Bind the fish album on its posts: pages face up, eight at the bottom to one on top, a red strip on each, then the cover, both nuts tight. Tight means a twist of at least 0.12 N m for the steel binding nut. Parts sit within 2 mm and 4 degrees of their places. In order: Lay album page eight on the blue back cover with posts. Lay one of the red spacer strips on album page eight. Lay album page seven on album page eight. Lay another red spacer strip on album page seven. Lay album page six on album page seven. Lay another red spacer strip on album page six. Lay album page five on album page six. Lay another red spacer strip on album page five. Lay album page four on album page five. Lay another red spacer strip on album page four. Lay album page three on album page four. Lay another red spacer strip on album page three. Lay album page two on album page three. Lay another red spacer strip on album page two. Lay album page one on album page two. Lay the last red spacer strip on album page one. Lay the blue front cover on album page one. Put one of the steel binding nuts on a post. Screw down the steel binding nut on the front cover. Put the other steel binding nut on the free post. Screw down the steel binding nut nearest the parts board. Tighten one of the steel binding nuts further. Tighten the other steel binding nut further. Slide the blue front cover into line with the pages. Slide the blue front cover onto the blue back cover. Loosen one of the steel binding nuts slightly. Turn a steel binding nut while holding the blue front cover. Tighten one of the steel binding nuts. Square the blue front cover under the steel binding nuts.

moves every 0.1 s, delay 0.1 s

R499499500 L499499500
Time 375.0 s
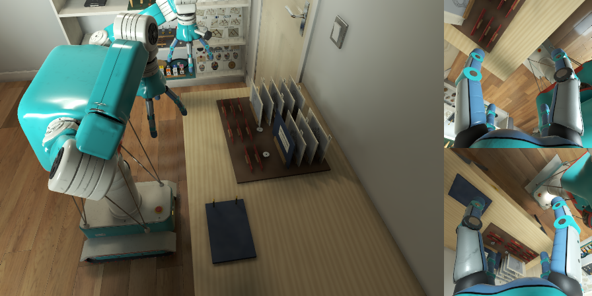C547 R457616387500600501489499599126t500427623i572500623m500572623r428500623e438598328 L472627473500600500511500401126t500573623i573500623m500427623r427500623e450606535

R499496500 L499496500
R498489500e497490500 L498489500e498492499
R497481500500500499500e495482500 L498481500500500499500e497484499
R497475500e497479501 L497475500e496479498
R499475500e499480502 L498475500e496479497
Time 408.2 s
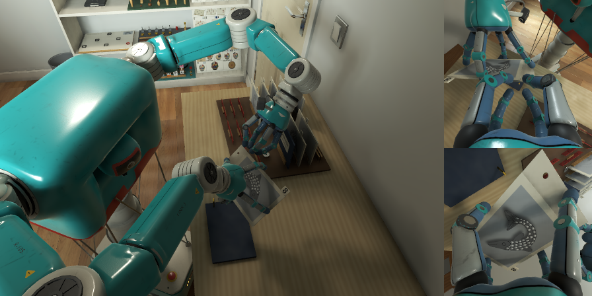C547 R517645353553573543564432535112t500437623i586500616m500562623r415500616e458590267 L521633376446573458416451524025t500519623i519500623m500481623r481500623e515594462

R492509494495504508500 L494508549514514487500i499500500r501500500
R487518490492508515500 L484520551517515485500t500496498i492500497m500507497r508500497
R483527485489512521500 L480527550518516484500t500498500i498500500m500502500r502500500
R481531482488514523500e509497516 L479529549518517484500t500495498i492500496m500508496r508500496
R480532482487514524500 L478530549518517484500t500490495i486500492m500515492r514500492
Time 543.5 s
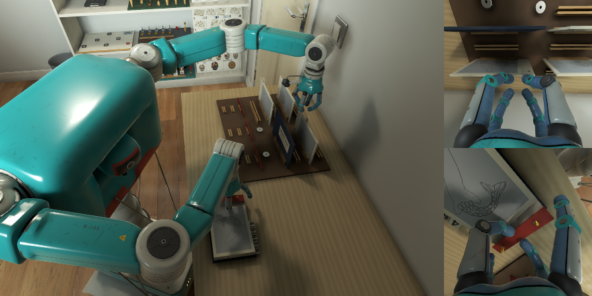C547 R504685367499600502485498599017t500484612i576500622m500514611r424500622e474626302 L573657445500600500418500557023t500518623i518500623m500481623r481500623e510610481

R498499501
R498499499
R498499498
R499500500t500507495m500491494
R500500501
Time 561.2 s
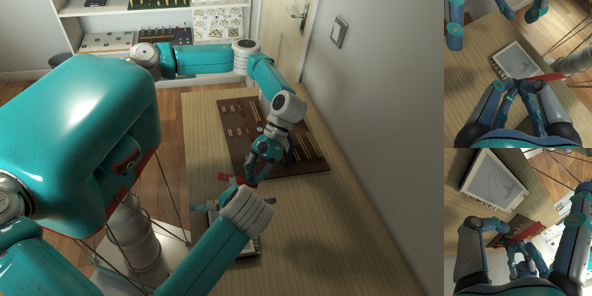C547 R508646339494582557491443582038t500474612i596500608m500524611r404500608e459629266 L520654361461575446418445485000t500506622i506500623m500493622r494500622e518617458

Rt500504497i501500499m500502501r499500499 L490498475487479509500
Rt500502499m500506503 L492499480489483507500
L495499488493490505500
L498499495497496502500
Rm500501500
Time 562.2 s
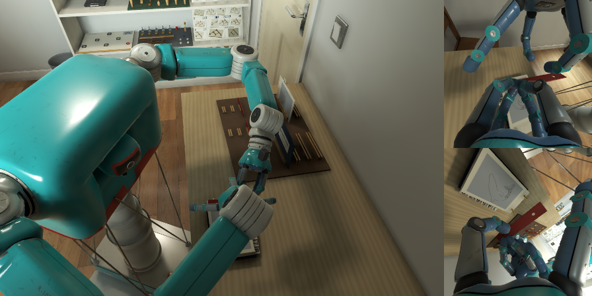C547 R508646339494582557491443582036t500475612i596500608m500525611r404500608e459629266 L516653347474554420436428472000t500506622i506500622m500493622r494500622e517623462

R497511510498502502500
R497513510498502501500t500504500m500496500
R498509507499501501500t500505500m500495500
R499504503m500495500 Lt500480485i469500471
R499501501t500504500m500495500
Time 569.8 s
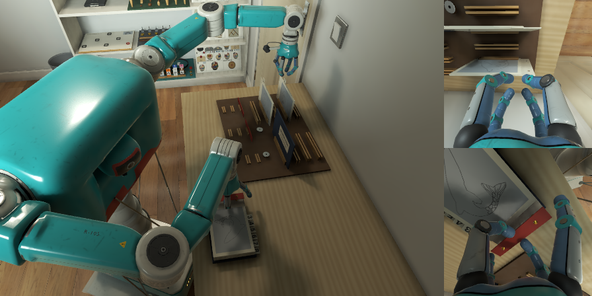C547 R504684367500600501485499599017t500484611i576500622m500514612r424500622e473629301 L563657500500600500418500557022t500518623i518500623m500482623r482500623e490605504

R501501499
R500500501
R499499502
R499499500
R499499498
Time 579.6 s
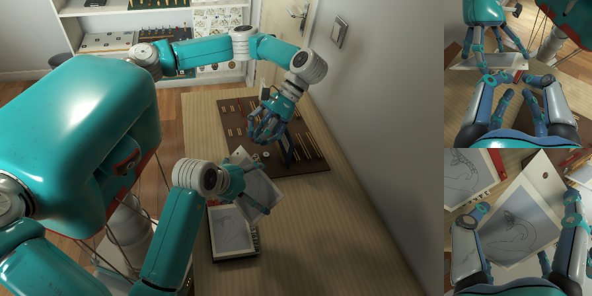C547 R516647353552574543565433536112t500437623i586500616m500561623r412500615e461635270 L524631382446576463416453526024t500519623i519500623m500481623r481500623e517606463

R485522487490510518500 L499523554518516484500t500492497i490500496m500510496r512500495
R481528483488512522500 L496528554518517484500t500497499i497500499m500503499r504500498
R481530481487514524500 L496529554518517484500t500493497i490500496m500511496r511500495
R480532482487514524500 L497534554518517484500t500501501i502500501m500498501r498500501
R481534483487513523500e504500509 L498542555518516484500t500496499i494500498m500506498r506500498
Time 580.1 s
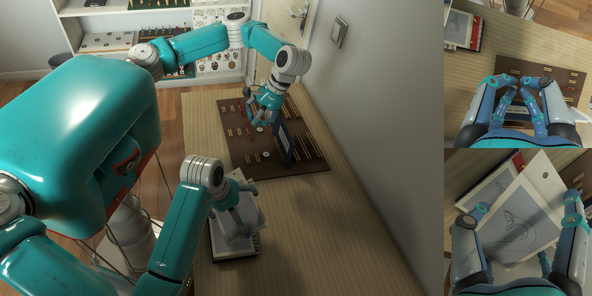C547 R508661345529594519589466530112t500437623i586500616m500561623r412500615e463633273 L525644413467594505414468540013t500513621i513500620m500488620r489500620e511601476

R484534485489511520500e503496505 L499549552515514486500t500505503i506500504m500493504r493500504
R489528490493508514500e502497503 L501553544511511490500t500504502i505500503m500494503r493500503
R494519494496504507500 L502549533507506494500
R498508498498501502500 L503537519
R499502500 L502523509
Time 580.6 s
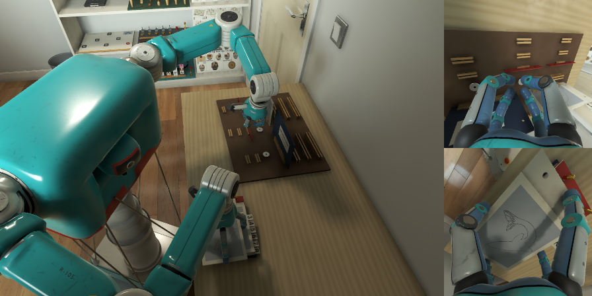C547 R500678338500600500599500516112t500437623i586500616m500561623r412500615e464633276 L526671439492594533419475552018t500516623i516500623m500484623r485500623e505608488

R499499500500500500500 L500510504
hold
hold
L499498500
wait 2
R501498504 L499498500500501500500
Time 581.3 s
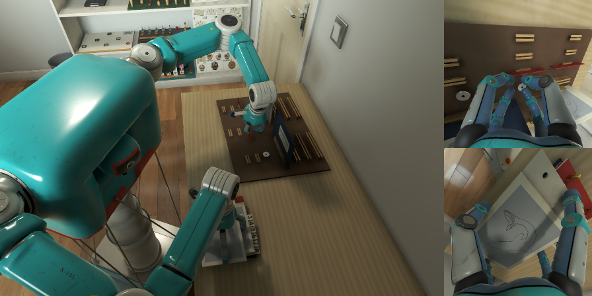C547 R500679337500600500599500515112t500437623i586500616m500561623r412500615e464633276 L527678442493594534418475552020t500516623i517500623m500483623r483500623e504610490

R504499507
R508500512500500499500
R511500517
R511500517500499499500
R509501515
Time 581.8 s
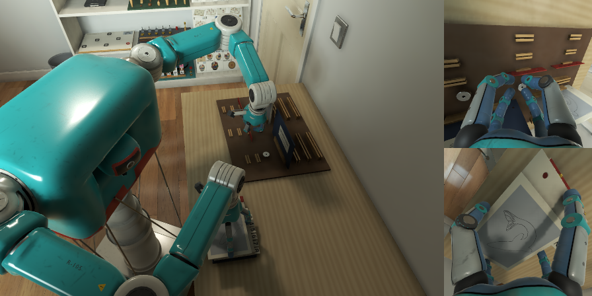C547 R504679343500600500599500516112t500437623i586500616m500561623r412500615e467633281 L527678442493594534419475553020t500516623i517500623m500483623r483500623e504610490

R505500510
R502499505500500499500
R500499500
R499500498
R499500501
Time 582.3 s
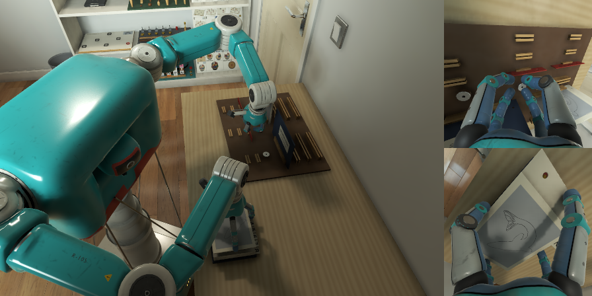C547 R507680347501600500599499516112t500437623i586500616m500561623r412500615e468633286 L527678442493594534419475553020t500516623i517500623m500483623r483500623e504610490

R499499504
R500499501
R500499497
R500498499
R500498503
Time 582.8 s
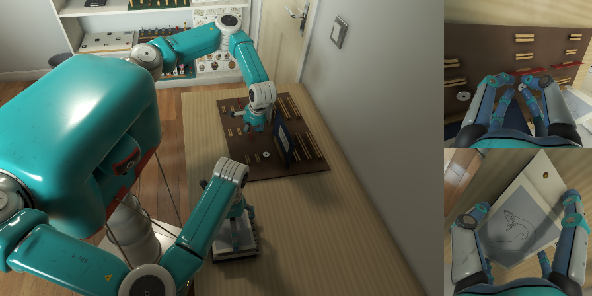C547 R507681346501600500599499516112t500437623i586500616m500561623r412500615e468634286 L527678442493594534419475553020t500516623i517500623m500483623r483500623e504610490

R500498502
R500499498
R499500498m500495501
R498500501
hold
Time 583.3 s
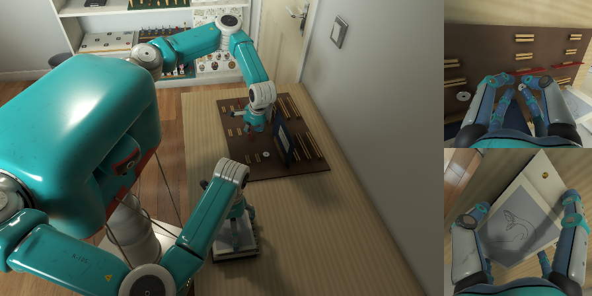C547 R507682347501600500599499516112t500437623i586500616m500562623r413500616e468634286 L527678442493594534419475553020t500516623i517500623m500483623r483500623e504610490

R499499501
hold
hold
R499500500
R499502500
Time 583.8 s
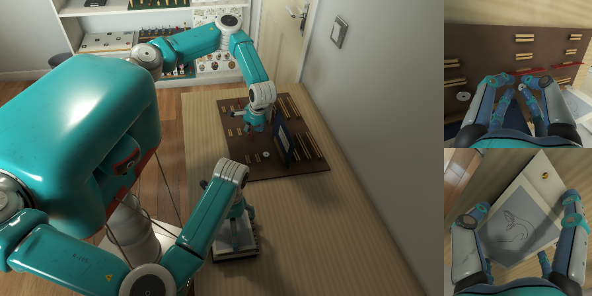C547 R507682347501600500599499516112t500437623i586500616m500562623r412500616e468634286 L527678442493594534419475553020t500516623i517500623m500483623r483500623e504610490

R500502499
R501500499
R500499501
R498499504
R498499501
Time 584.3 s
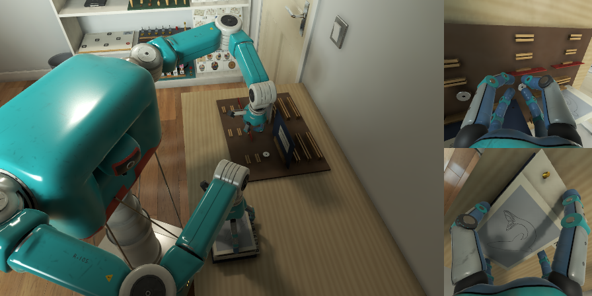C547 R507683347501600500599499516112t500437623i586500616m500562623r413500616e468635286 L527678442493594534419475553020t500516623i517500623m500483623r483500623e504610490

R499499498
R499499500
R498498503
R498498501
R499498498
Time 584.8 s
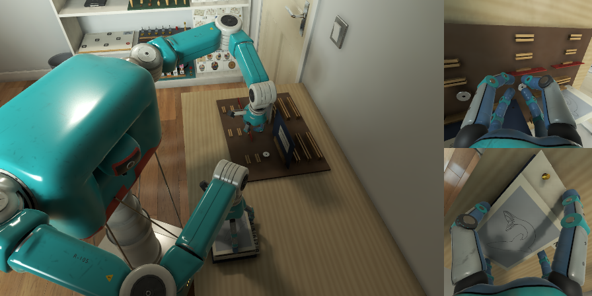C547 R507684347501600500599499516112t500437623i585500616m500562623r413500616e468635287 L527678442493594534419475553020t500516623i517500623m500483623r483500623e504610490

R499499499
R500499501
R500499501
hold
hold
Rt500502501m500497501 L501504500
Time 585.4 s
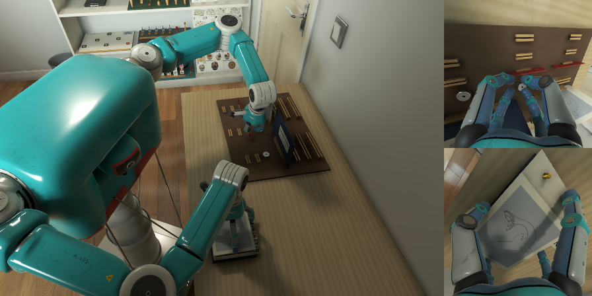C547 R507684347501600500599499516112t500437623i585500616m500562623r413500616e468635286 L527678442493594534419475553020t500516623i517500623m500483623r483500623e504610490

R499497500t500499500m500499500 L502510499500501499500
R499492500t500498500m500501500 L502517499
R499484500500498499500t500497500m500503500 L501520499t500495500i496500500m500504500r504500500
R500474498503492498500t500496500m500504500 L500518500i495500500m500505500
R500466495506484496500t500500501i511500492m500496500r491500492 L499513501t500494500m500505500r505500500
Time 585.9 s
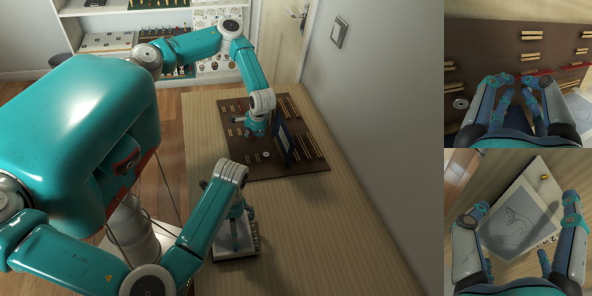C547 R507681347502600500598498518115t500435623i585500616m500563623r413500616e468634286 L528686441494594534419475554019t500516623i516500623m500484623r484500623e505614488

R499465492509475493500t500514500m500489500 L499505500t500495500i495500500m500505500r505500500
R499468490511469492500t500514500m500489500 L499500500t500495500i495500500m500505500r505500500
R500470489512466491500m500489500r496500497 Lt500494500i495500500m500505500r505500500
R501470490513465491500t500505500m500489500 L499497500t500499500i495500500m500506500r505500500
R501469490513464491500t500504500m500489500 L499491500t500500499i494500499m500501499r500500499
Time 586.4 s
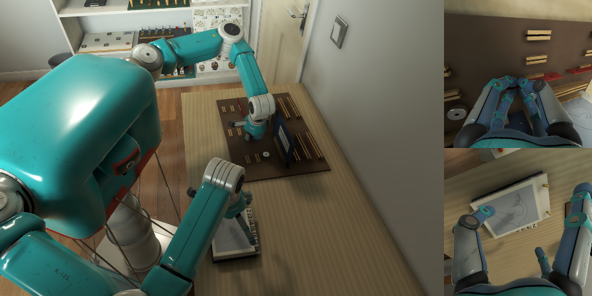C547 R507664343510597520578480559095t500446623i596500609m500554623r404500609e464629273 L528690441494594534419476554005t500508624i509500624m500490624r490500624e505616488

R500470489513464491500t500505499m500489496 L499483500t500489493i486500491m500515491r514500491
R500471490513465491500t500507500m500488493 L498471498t500479486i474500480m500526480r526500481
R501473492513466491500t500508499m500488489 L497462492500499500500t500473481i467500470m500534470r533500472
R501480496512468491500t500508497m500488491 L495451480497495502500t500476482i469500472e505479493
R500489500510473492500t500509494m500489494 L493444467494491505500e508478485
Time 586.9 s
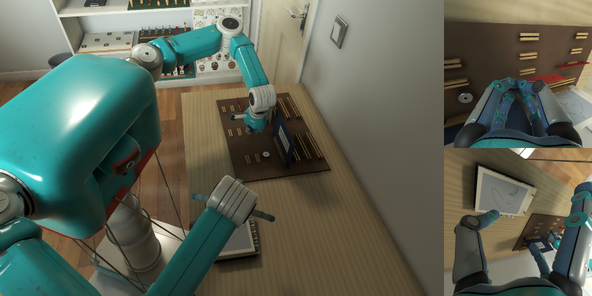C547 R508648338503587549520452585068t500454623i596500609m500535617r404500608e459629265 L527678440494594534419476553000t500505622i506500622m500493623r492500622e505611488

R499496503506482495500t500510492m500496498 L491449454490484508500m500532472
R499500505503491498500t500512491m500496499 L491460444487478510500r531500474
R499500504501496499500t500510494m500498500 L493475443486476511500
Rt500508497 L493488445485475512500
Rt500500502i499500501m500494498r501500501 L493494447484474512500
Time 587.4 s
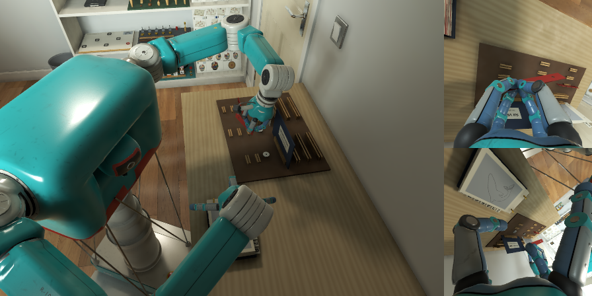C547 R508646339494582557491442581042t500471612i596500609m500526611r404500608e460631267 L523656413473596509409471530000t500505622i506500622m500493623r493500622e512606477

Rt500493503i501500500m500499500r500500499 L494497447484475511500
R499499500t500499499r500500499 L494498447484475511500
Rt500506497m500499500r499500500 L493498447484475512500e504515490
Rt500514493i498500502m500490495r501500501 L493498448484474512500
Rt500503499i501500499m500501500r500500501 L493499448485474511500
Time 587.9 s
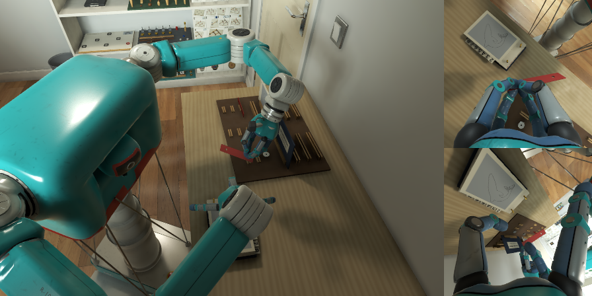C547 R508646339494582557491442581038t500472612i596500609m500523611r404500608e460631267 L519654382458583464411454496000t500505622i506500622m500493623r493500622e515613469

Rr499500500 L493499448485475511500
L493499448484475510500
L493499455486478509500
L494499465489483507500
L496500479493489504500
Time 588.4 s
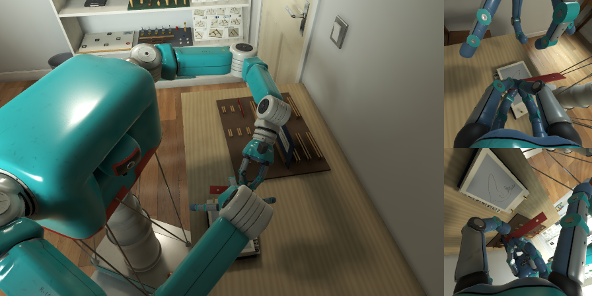C547 R508646339494582557491442581035t500475611i595500610m500524611r404500609e460631267 L516653353468560426431432474000t500505622i506500622m500493623r493500622e516623463

L498500491
L499499498499499500500
Li470499472r531499474
Li470499472r531499474
Li470499472r531499474
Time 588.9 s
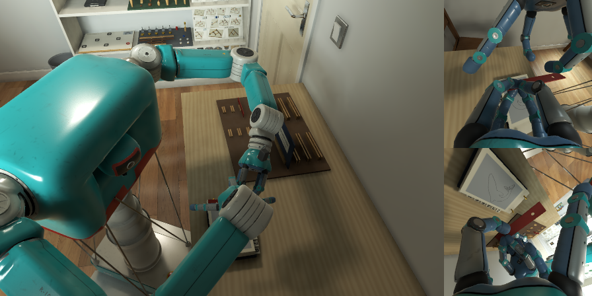C547 R508646339494582557491442581036t500475611i595500610m500524611r404500609e460631267 L516653347474554420436428472000t500505622i506500622m500493623r493500622e517625461

R499499501 Li470499472r531499474
R498503503499502501500 Li470498472r531498474
R497508506497504502500 Li470498472r531498474
R497512509498504502500 Li470498472r531498474
R498513510499502501500t500505500i501500499m500496500 Li470498472r531498474
R498510508499501501500t500506500 Li470498472r531498474
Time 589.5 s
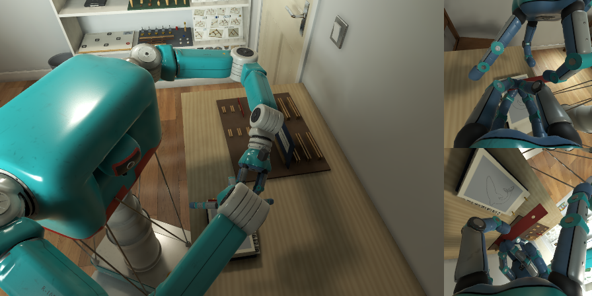C547 R507650342494583556496444583036t500475611i595500610m500524611r404500609e460632268 L516653347474554420436428472000t500505622i506500622m500493623r493500622e517625461

R499504505m500495500 Li470498472r530498474
R499501502t500504500m500495500 Li470498472r530498474
Rt500503500m500495500 Li470498472r530498474
Rt500503500m500495500 Li470498472m499533471r530498474
Rt500504500m500495500 Li470498472m499533471r530498474
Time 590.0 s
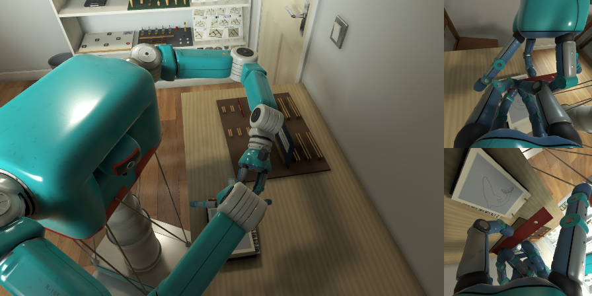C547 R507653344494583555497445583022t500482611i595500610m500518611r404500609e460634269 L516653347474554420436428472000t500505622i506500622m500493623r493500622e517625461

Rt500504500m500495500 Li470498472m499533471r530498474
Rt500500499m500499499 Li470498472m499533471r530498474
Rt500502498i501500499m500496497r501500500 Li470498472m499533471r530498474
Rt500502497i498500501m500495496r503500502 Li470498472m499533471r530497474
Rt500504498i497500502m500494497r503500503 Li470498472m499533471r530497474
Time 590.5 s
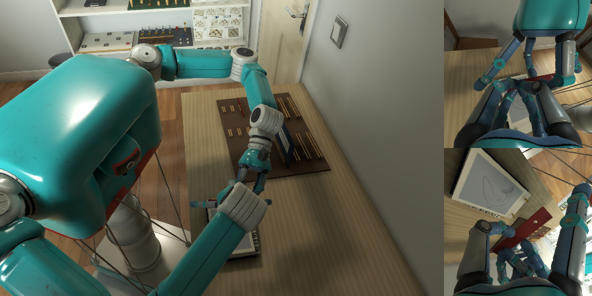C547 R507653344494583555497445583017t500484611i595500610m500515611r405500610e460634269 L516653347474554420436428472000t500505622i506500622m500493623r493500622e517625462

Ri497500503m500493496r503500502 Li470497472m499533471r530497474
Rt500505497i498500502m500492495r502500502 Lt500488492i483498488m499519488r517498489
Ri498500502m500491495r503500502 Lt500499500i499500500m500501500r501500500
Rt500506496i497500502m500491494r506500504 L499498501t500501500i502500500m500499500r499500500
Lt500502500i503500500m500497500r497500500
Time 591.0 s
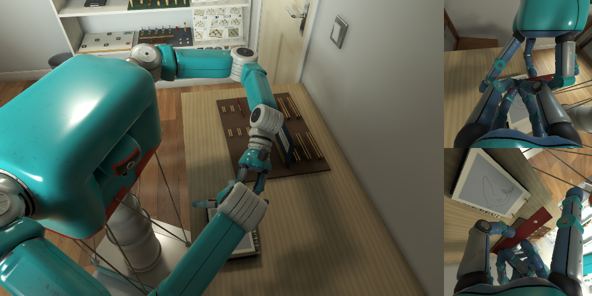C547 R507653344494583555497445583017t500484611i589500615m500515611r411500614e460634269 L516653347474554420436428472000t500506623i506500622m500492623r492500622e517625461

Ri497500502r506500504 Lt500503499i503500499m500497499r497500499
Ri496500502r505500503 Lt500505499i505500499m500496499r495500499
Lt500506500i505500500m500496500r495500500
Ri496500502 Li504500501r496500501
Ri495500503r502500501 L500496503m500499500r500500501
